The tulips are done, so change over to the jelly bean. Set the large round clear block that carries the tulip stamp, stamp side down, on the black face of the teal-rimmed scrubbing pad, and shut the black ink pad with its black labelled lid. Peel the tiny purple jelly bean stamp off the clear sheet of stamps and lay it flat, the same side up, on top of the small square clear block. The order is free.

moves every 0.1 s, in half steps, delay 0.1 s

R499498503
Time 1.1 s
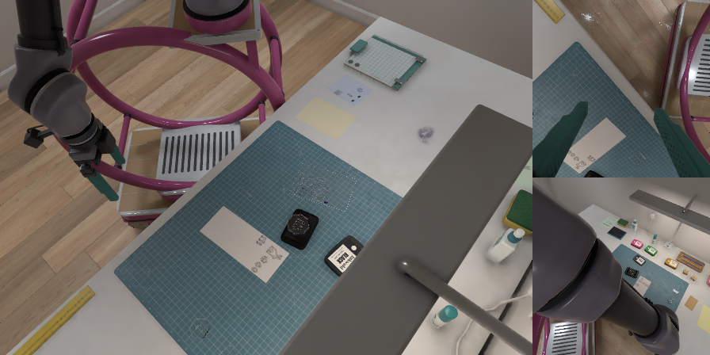C557 R408660356500600500495500600080e430521415

R517506501
R546516497
R575528495
R593536493
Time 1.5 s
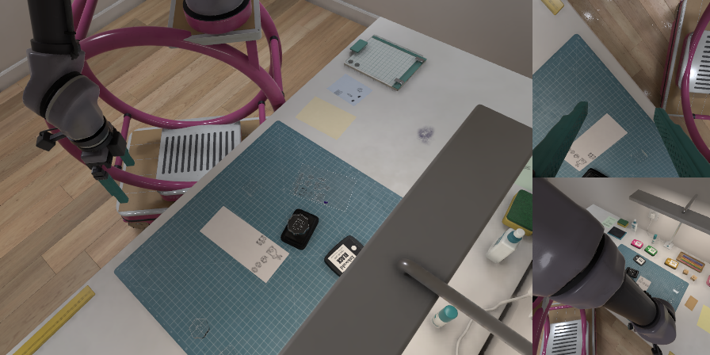C557 R414662356500600500495500600080e432522413

R603540494
R604540493
R603540494
R606542495
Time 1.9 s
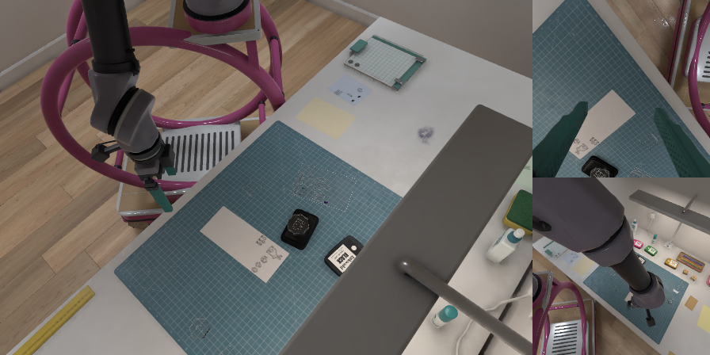C557 R436671354500600500495500600080e443525407

R604540493
R604540493
R603540494
R603540494
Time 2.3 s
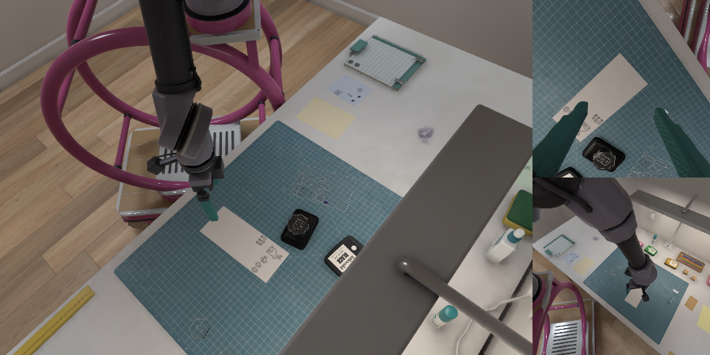C557 R456679353500600500495500600080e457531400

R602538492
R606540492
R604540493
R603540494
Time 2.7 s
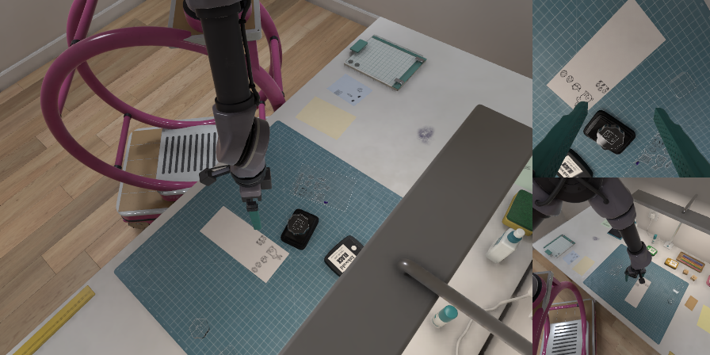C557 R481690351500600500495500600080e472538396

R593536493
R582530495e564538497
R553518497
R522506501
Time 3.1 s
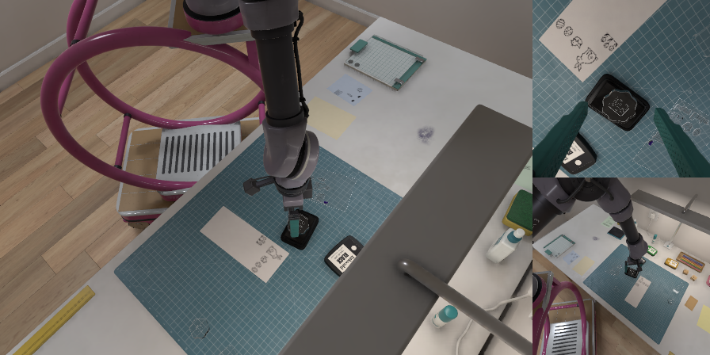C557 R500697349500600501495499600080e487547394

R502498499
hold
hold
hold
hold
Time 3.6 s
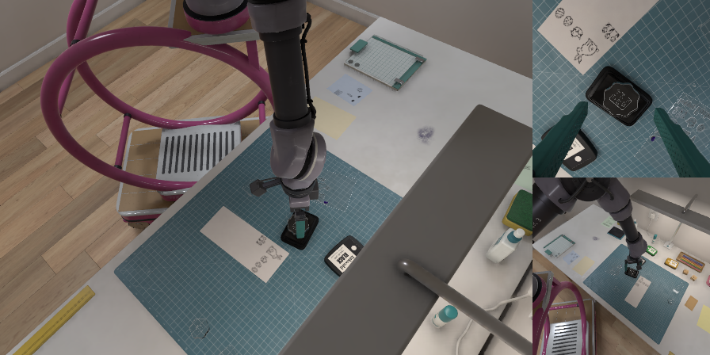C557 R501698349500600500495500600080e489548394

R495496503
R495494503
hold
hold
hold
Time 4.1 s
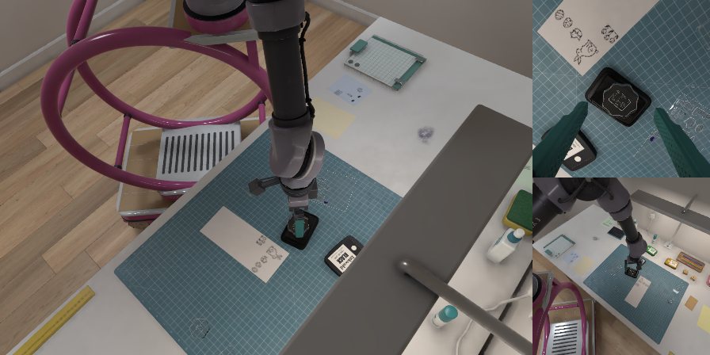C557 R501698349500600500495500600080e489548394

R498518501500500500495
R500536500
R500542500
R498534501500500500495
R498522501
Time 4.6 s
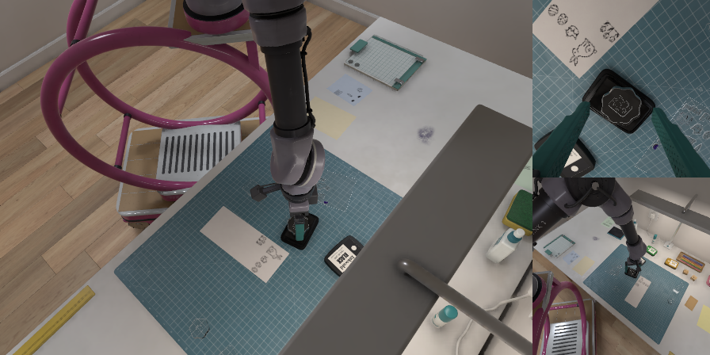C557 R501704349500600500495500600075e490553391

R498510501497500499495
hold
R499500503
hold
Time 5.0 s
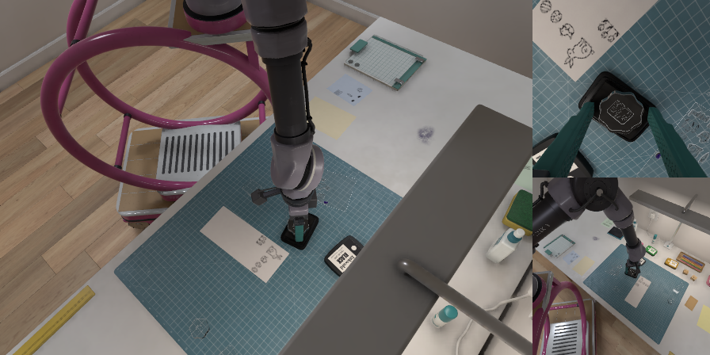C557 R501707349500600500495500600065e490556390

R498498501500500500495
hold
R498496501500500500495
hold
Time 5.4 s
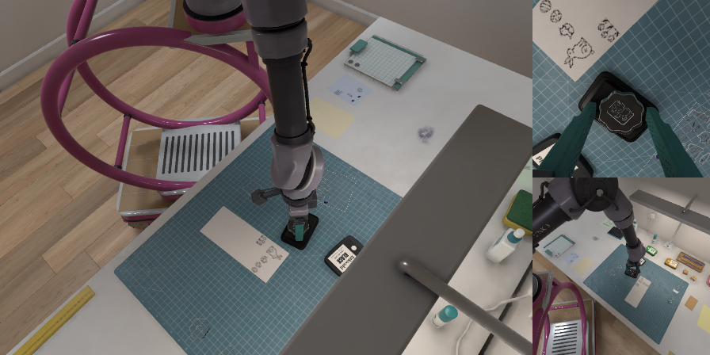C557 R501708349500600500495500600060e490556390

R499496503500500500495
R499498503
R498498501500500500495
hold
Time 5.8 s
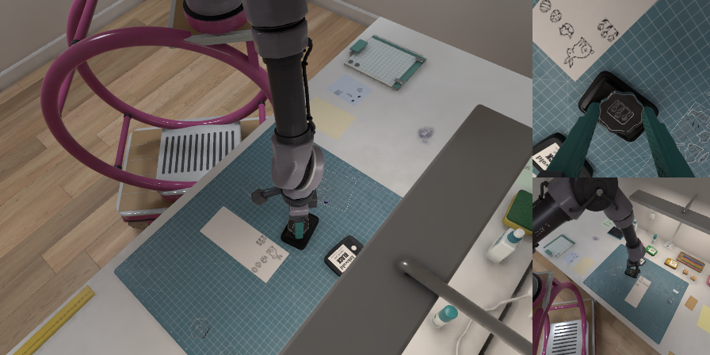C557 R501708349500600500495500600051e490556390

R498498501500500500495
hold
R499498503500500500504
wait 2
R507478503
R519458507500498500500
R547458515500494500500
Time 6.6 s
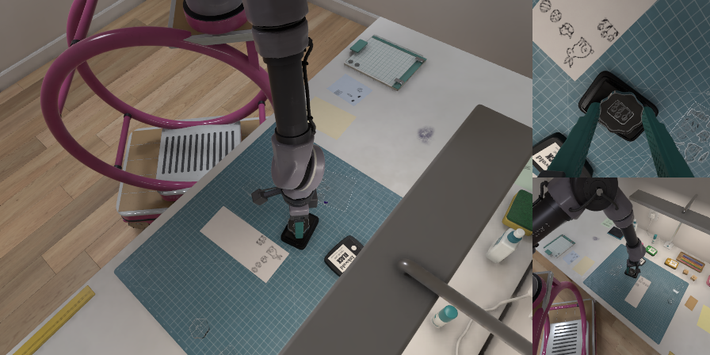C557 R501707349500600500495500600050e491555391

R578470522500492500500
R594486526500492500500
R600494527500490500500
R600498527500490500500
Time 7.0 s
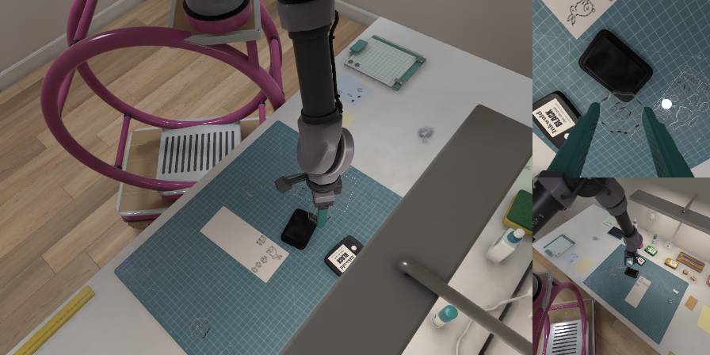C557 R516700353500600500490500600050e499551397

R600498527499490498500
R598498528499490498500
R600498527499492498500
R601498526500492500500e559522534
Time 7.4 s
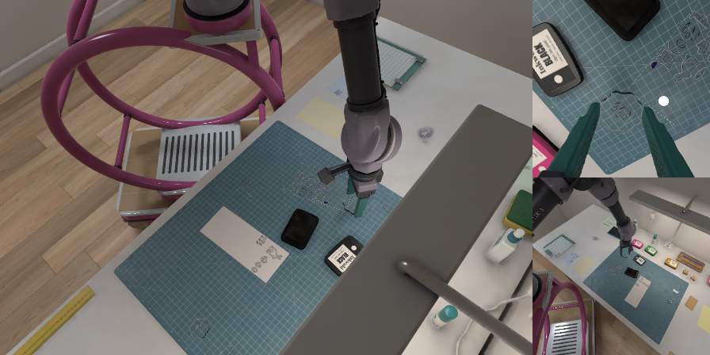C557 R538700358500600500483500598050e512554403

R599498525500490500500e558526532
R599498522500490500500e553530531
R600498520499490498500e549532528
R603500520501490497500
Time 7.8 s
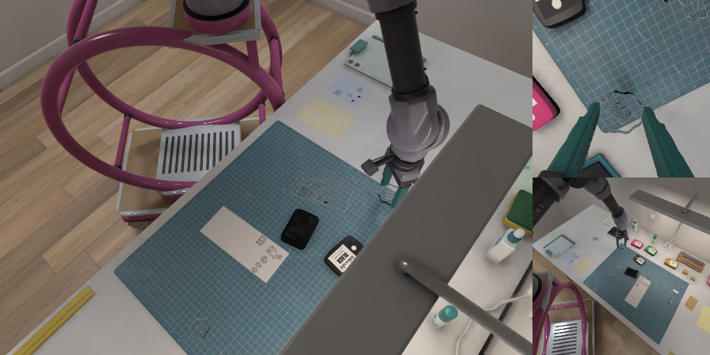C557 R559700363499600500476500597050e524559410

R602498518499490498500
R601498517500490500500
R602498516500490500500
R602500511499492498500
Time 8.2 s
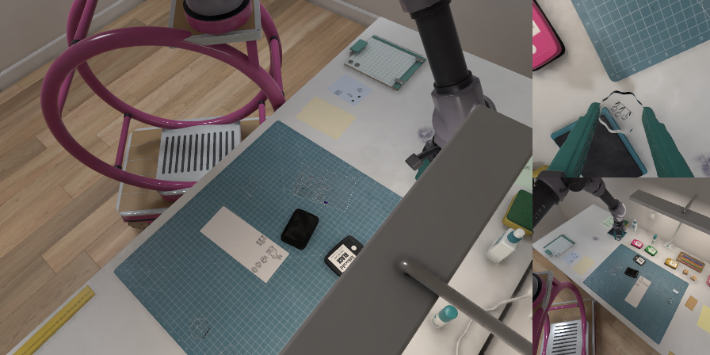C557 R582701367500600500469500595050e534567416

R599500511499492498500
R585498508499492498500
R569498504499492498500
R540498503
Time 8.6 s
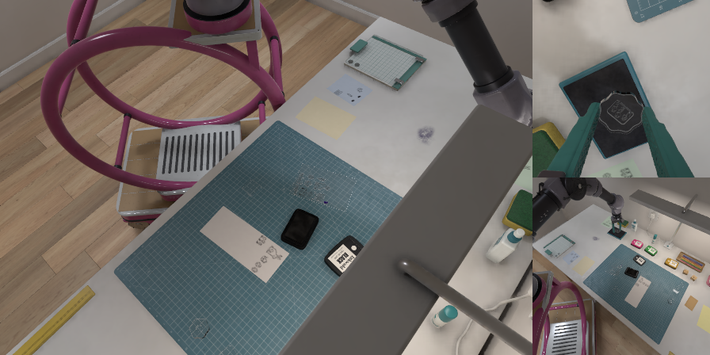C557 R602702369500600500463500593050e542581420

hold
hold
hold
hold
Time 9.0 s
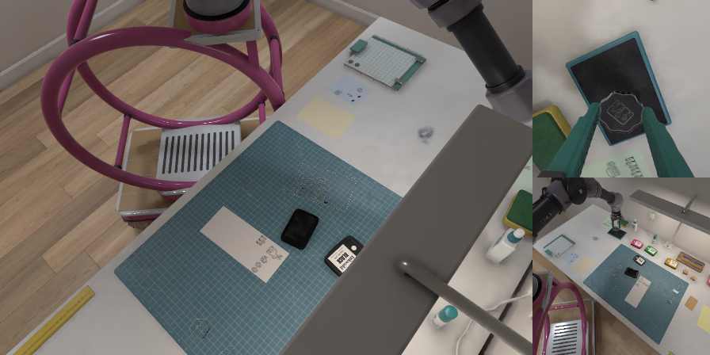C557 R608702369500600500461500592050e543585421

R494510499
R492522498
R492526498
R496520500500500500500
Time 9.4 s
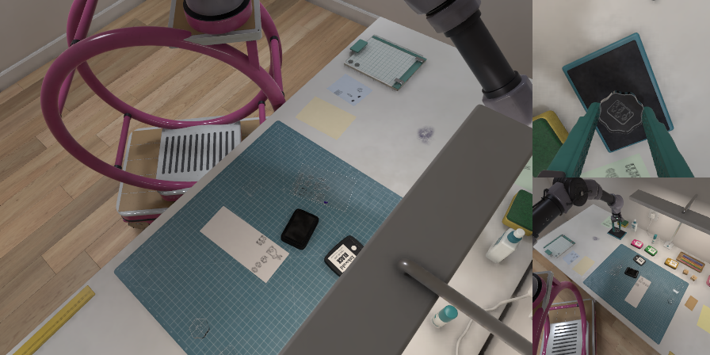C557 R607705369500600500461500592050e543587420

R497514502
R498504501
R498498501
hold
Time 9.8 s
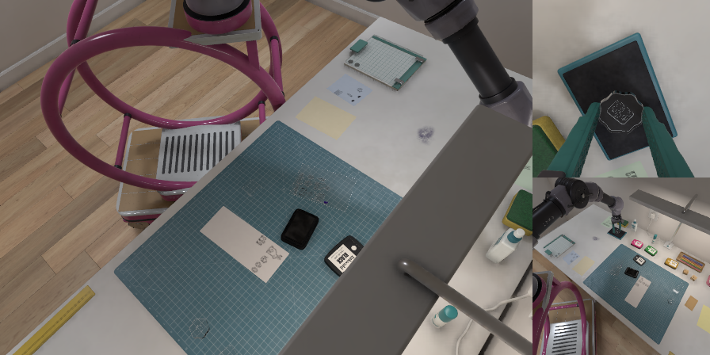C557 R607708369500600500461500592050e543590420

hold
R498498501500500500530
hold
hold
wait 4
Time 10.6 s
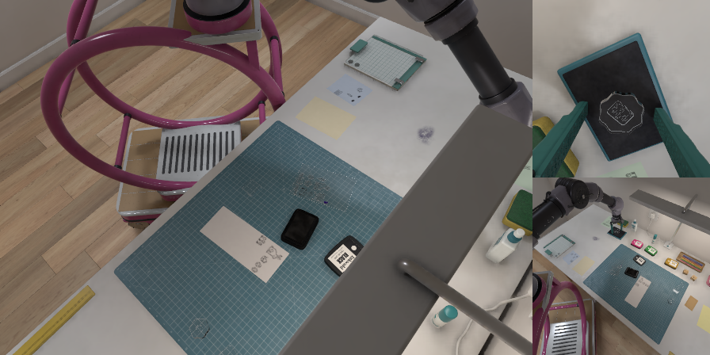C557 R607708369500600500461500592080e543590419

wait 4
R499496503
hold
hold
hold
R484472501
R465450501500498500500
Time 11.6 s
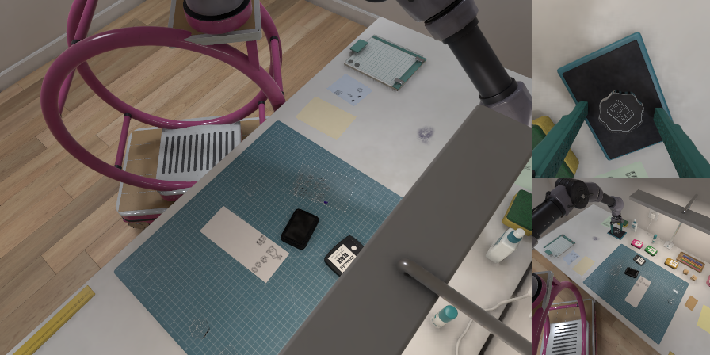C557 R606708369500600500461500592080e543590420

R436452500500494500500
R407476502500490500500
R393490499500488500500
R391494496500488500500
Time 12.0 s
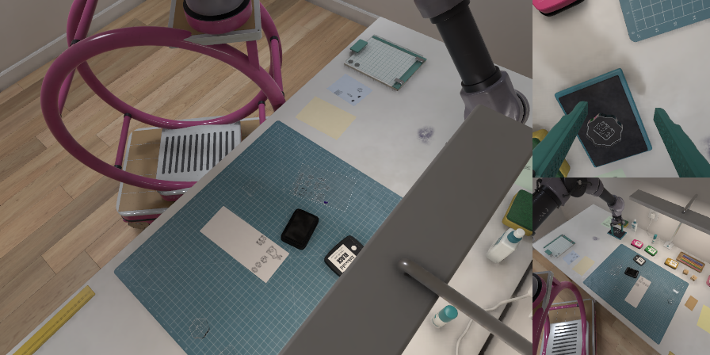C557 R591701368500600500457501590080e538574418

R393498487501488502500
R392498476501488502500
R398498463500488500500e449478461
R404496449500488500500
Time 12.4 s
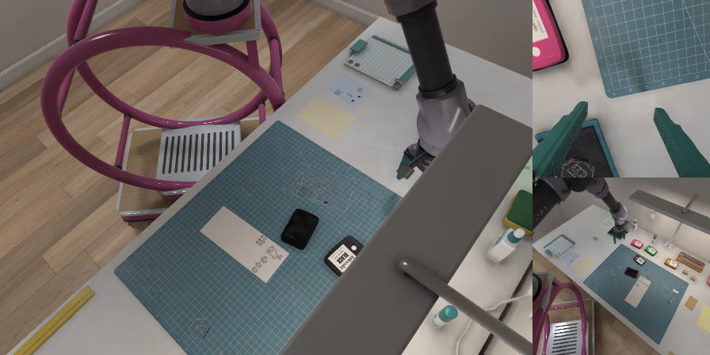C557 R569701365500600500448500586080e527563411

R411498438500488500500
R416498430500488500500
R421496424500488500500
R425496422500488500500
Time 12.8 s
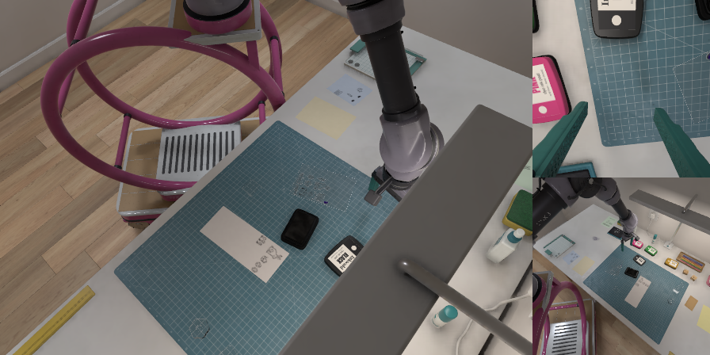C557 R550701350500600500441500581080e515561401

R424500425500488500500
R422502429500488500500
R428502442500490500500
R441504459500492500500
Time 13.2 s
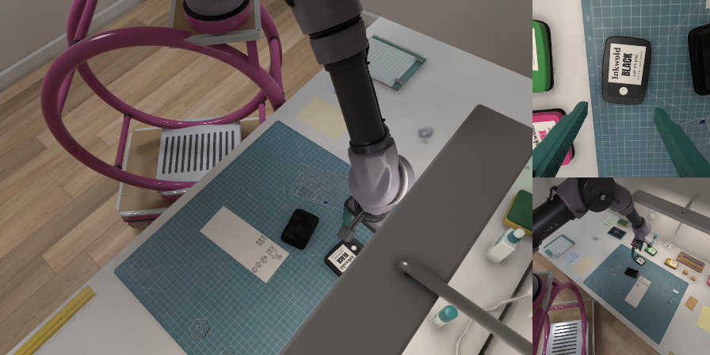C557 R534702334500600500434500575080e503565392

R466502479
hold
R498498501
hold
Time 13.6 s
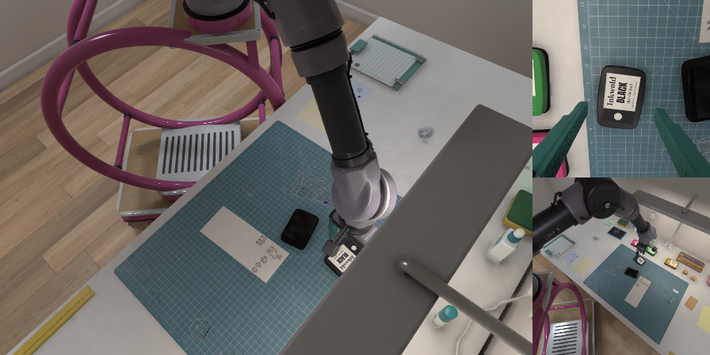C557 R528703330500600500432500573080e497567388

hold
R498496501
R498506501500502500500
R499524498500504500500
R500536500500504500500
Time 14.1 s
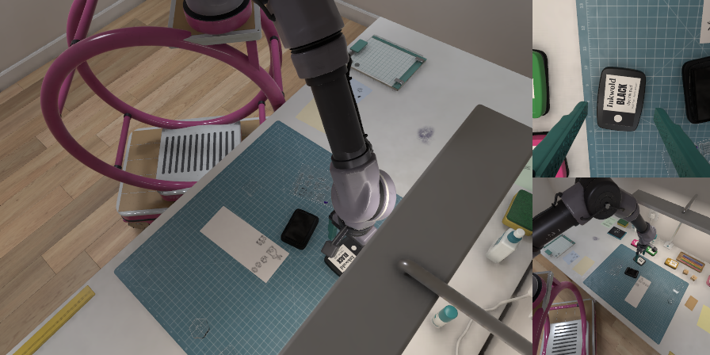C557 R528704330500600500433500574080e497567388

R498534501500504500500
R498524501497502499496
R498516501
R499506503500500500500
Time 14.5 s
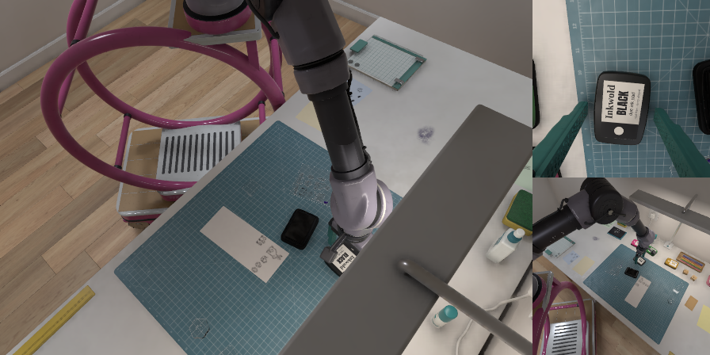C557 R528711330500600500434500575080e498573386

R498500501500500500506
hold
hold
R499496503500500500460
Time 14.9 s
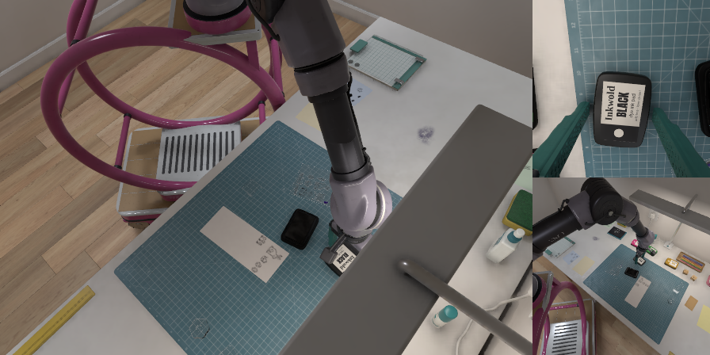C557 R528712330500600500434500575076e498574386

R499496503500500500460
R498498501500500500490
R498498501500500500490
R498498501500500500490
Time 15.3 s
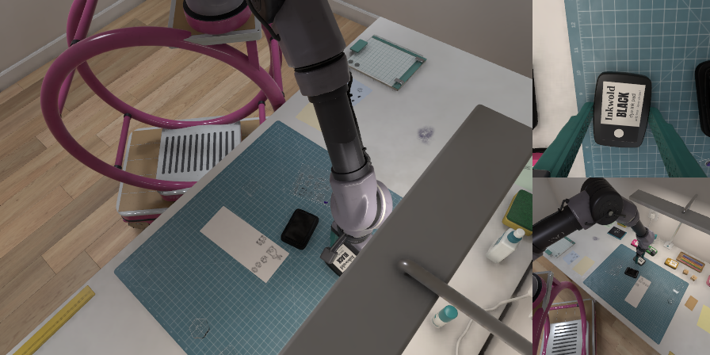C557 R528712330500600500434500575065e498574386

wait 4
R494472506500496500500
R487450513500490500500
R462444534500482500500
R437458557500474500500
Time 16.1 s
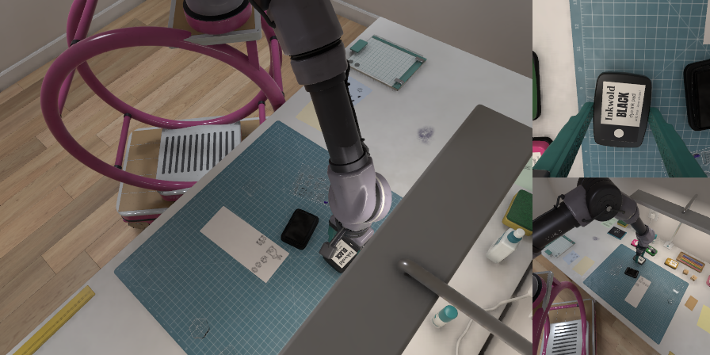C557 R527707331500600500432500573065e497569387

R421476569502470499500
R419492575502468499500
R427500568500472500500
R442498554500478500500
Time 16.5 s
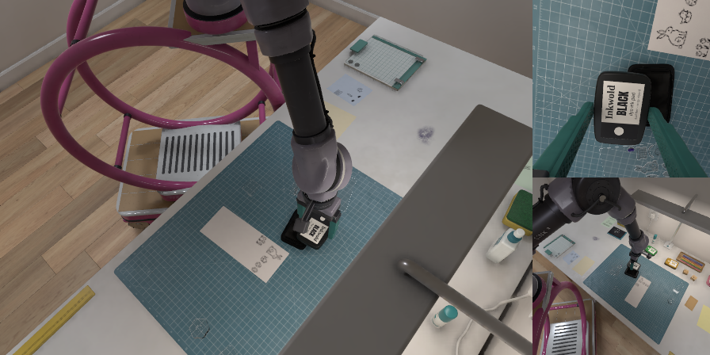C557 R510702346500600500416500555066e487555389

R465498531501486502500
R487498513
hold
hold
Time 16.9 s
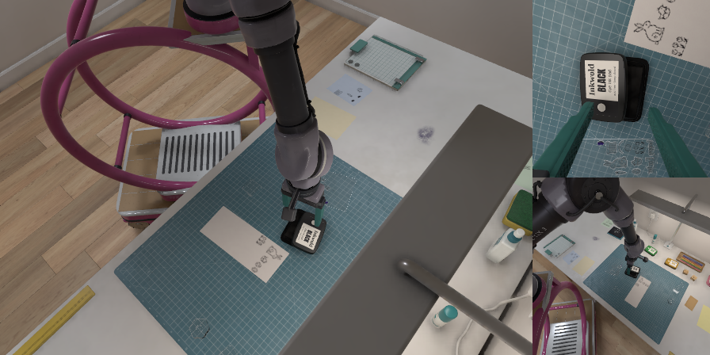C557 R504702352500600500412500548058e483551390

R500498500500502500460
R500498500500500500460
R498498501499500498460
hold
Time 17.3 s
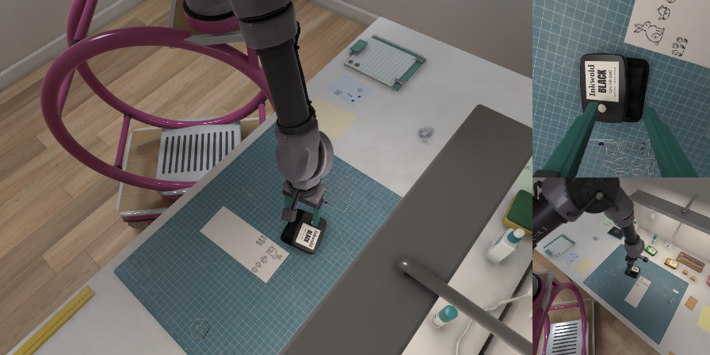C557 R504702351500600500412500548055e483552390

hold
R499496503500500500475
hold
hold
